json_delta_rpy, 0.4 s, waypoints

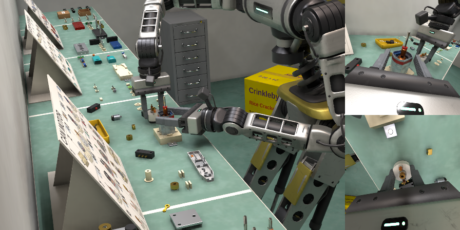R 414 -152 28, 0 0 -100, 100 -1 0, 39. L 410 -12 70, 73 -68 -3, -68 -73 0, 64. Base. Camera 761 1381 642, -24 -90 -37, -96 28 -8

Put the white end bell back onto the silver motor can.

{"right": {"position": {"x": -0.1, "y": 13.7, "z": 139.0}, "grip": 0.27}, "left": {"position": {"x": -0.1, "y": 0.0, "z": 0.1}}}
